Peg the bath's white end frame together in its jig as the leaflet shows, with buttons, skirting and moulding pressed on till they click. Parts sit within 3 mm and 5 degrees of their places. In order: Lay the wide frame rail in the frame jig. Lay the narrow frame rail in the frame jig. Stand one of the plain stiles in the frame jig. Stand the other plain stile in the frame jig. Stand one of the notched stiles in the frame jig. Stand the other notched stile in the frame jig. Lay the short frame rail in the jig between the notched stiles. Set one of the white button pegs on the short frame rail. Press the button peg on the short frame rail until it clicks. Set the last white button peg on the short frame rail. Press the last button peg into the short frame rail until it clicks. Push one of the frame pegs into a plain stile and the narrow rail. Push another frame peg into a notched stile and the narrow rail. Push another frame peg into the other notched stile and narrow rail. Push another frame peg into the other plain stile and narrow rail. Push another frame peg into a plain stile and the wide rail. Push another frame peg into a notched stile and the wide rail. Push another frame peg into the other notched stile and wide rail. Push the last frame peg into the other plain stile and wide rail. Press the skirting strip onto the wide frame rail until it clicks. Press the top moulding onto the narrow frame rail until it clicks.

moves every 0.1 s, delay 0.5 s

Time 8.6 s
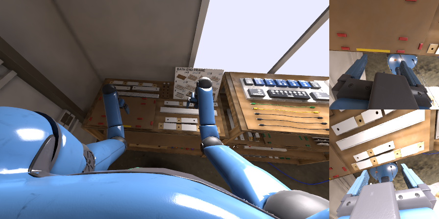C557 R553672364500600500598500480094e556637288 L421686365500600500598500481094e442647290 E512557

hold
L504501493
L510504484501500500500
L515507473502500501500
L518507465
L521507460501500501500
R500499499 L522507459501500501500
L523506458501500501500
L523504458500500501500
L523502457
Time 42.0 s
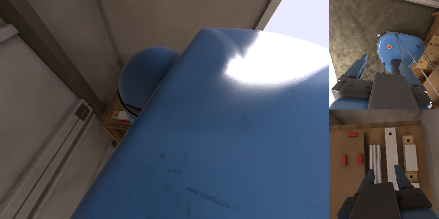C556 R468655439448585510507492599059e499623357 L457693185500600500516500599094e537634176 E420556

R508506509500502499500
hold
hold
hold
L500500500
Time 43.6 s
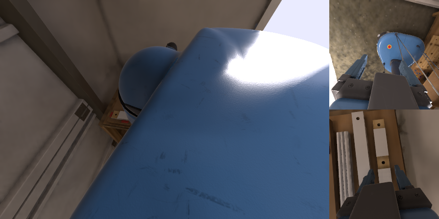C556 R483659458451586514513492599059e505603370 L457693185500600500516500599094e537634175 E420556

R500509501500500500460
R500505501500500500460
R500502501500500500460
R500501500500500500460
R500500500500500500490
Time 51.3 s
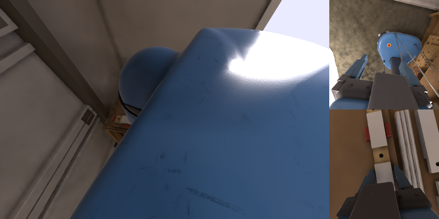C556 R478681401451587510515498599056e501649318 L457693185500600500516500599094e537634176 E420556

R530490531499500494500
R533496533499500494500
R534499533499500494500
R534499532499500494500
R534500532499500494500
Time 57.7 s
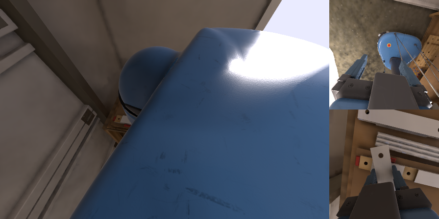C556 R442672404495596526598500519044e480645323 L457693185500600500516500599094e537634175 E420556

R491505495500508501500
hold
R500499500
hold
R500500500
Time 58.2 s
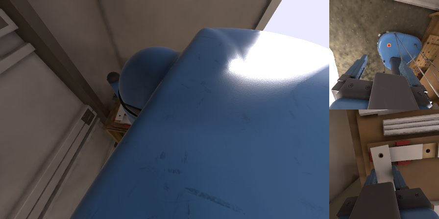C556 R428674397504596527599500487044e472643322 L458693185500600500516500599094e537634175 E420556

R500506503501500499500
R499511505502500499500
R499511503502500499500
R500507501
R501504499
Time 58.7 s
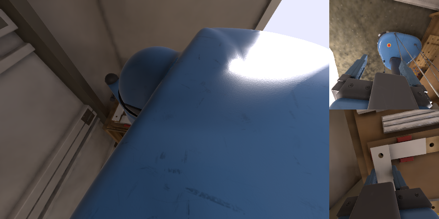C556 R427674397504596527599500485044e472643322 L457693185500600500516500599094e537634175 E420556

R500502498
R499501496
R499501494
R500502496498500501500
R500505496496500501500
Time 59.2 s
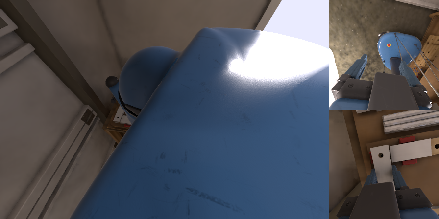C556 R427679398505596529599499485044e472644321 L457693185500600500516500599094e537634175 E420556

R502504496497500500500
R505503497
R504503497
R502502498
R501503498
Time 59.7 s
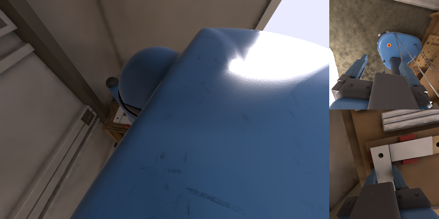C556 R426680397504596527599500485044e472644320 L457693185500600500516500599094e537634175 E420556

R500504498
R500504498
hold
hold
R500502498500499500514
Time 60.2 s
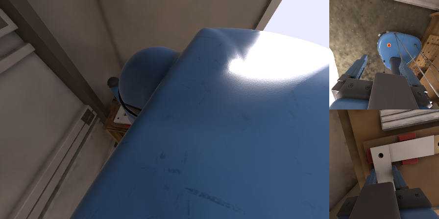C556 R427682397504597526599500484044e473644321 L457693185500600500516500599094e537634175 E420556

R500502499500499500513
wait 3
R500500500500500500500
R500499500
hold
hold
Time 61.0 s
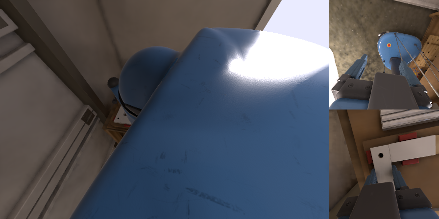C556 R427683397504597526599500485056e473644321 L457693185500600500516500599094e537634176 E420556

hold
hold
hold
R501499499
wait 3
R500488500
R501476501500498500500
R507474507498493500500
R514479514496488500500
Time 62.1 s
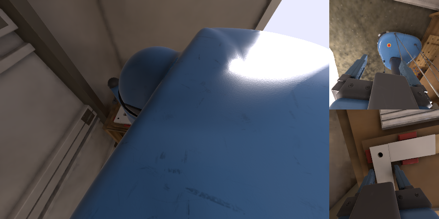C556 R428682397504597526599500485057e473644321 L457693185500600500516500599094e537634176 E420556

R517486518497484500500
R517493518497483500500
R517498517497483500500
R517499517497483499500
R517500517498483499500
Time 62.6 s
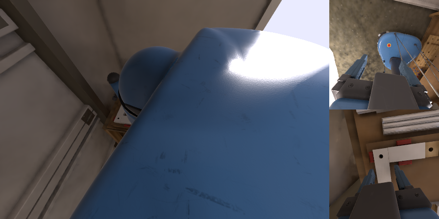C556 R431672400501597524600500495057e473642325 L458693185500600500516500599094e537634176 E420556

R517500518498483499500
R518500518497483499500
R518499518497483499500
R518500518498483499500
R518500517498483499500
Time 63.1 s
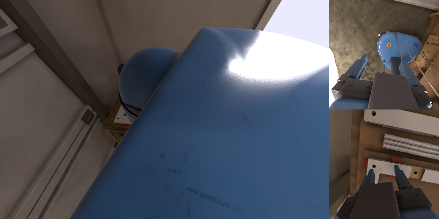C556 R440671410495598518596500528057e477640332 L457693185500600500516500599094e537634176 E420556

R518500517498483498500
R517500518498483498500
R518501517498483498500
R519500517499484498500
R518500517499484498500
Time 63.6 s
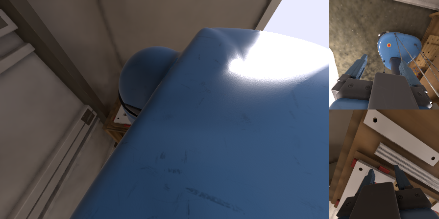C556 R450671420492599510582500558057e480635341 L457693185500600500516500599094e537634176 E420556

R518500517499483498500
R518501516499483498500
R517502516499483497500
R517503517499483497500
R516504516499483497500
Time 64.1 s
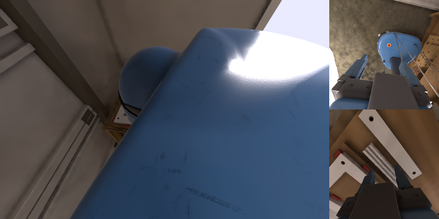C556 R459671430494600505559500581057e483628351 L457693185500600500516500599094e537634176 E420556

R513507513500483497500
R510508509500485498500
R506505505500491499500
hold
hold
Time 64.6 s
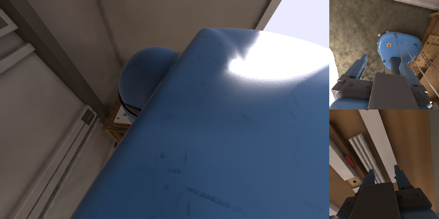C556 R469673439498600500529500596057e485618360 L457693185500600500516500599094e537634176 E420556

hold
hold
hold
R500509500500500499500
R500519500
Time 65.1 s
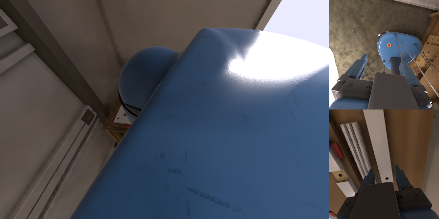C556 R472676441500600500515500599057e486614363 L457693185500600500516500599094e537634176 E420556

R499522500
R499520500
R500515500
R501509500500500500460
R501504500500500500460
R500502500500500500460
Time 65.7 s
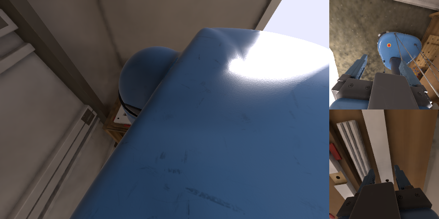C556 R471681441500600500515500599057e485613363 L457693185500600500516500599094e537634176 E420556

hold
R500501500500500500460
R500501500500500500490
R500501500500500500490
R500501500500500500490
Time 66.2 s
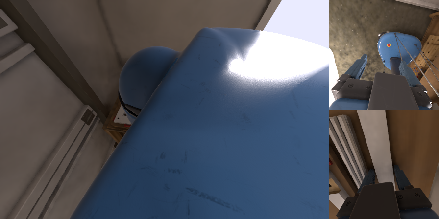C556 R472687441501600500515500599056e485611365 L457693185500600500516500599094e537634176 E420556

hold
hold
hold
R500494499
R500487499
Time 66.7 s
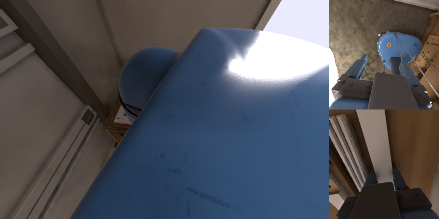C556 R471687442501600500515500599044e485611365 L457693185500600500516500599094e537634176 E420556

R500484500
R500485500
R500491500
hold
hold
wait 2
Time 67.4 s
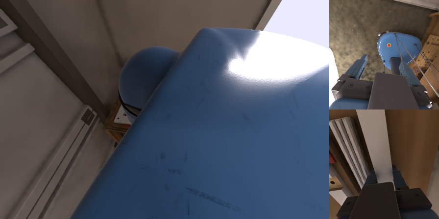C556 R472682441501600500515500599044e485614363 L457693185500600500516500599094e537634175 E420556

B493500501
B481500501
B469500501
R505497499 B458500501
B448499502
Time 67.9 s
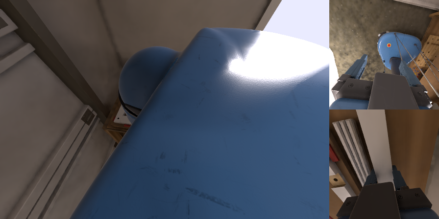C556 R472681441501600500515500599044e485613363 L457693185500600500516500599094e537634175 E420556

B441499502
B439500502
B439500502
B441500502
B445500502
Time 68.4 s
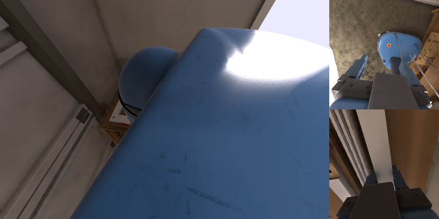C556 R472681441501600500515500599044e486614363 L458693185500600500516500599094e537634175 E420556

B453500501
B464499501
B475500501
B488500500
hold
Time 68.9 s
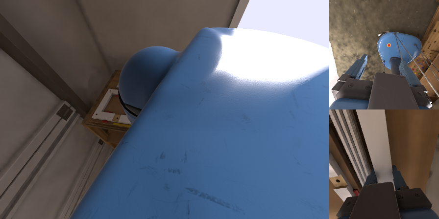C556 R471681441501600500515500599044e488614363 L457693185500600500516500599094e539634175 E420556

hold
hold
hold
hold
R501498499 L501499500
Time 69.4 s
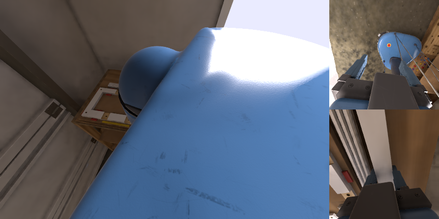C556 R471681441500600500515500599044e484614363 L457693185499600500516500599094e536634176 E420556

R499494500e500495500 L500495500e500495500
R499488500e500487500 L499488500e500488501
R499481500e500481500 L499482500e500482501
R500476499e500480499 L500476499e500480500
R501472499e500480499 L501473499e500479500
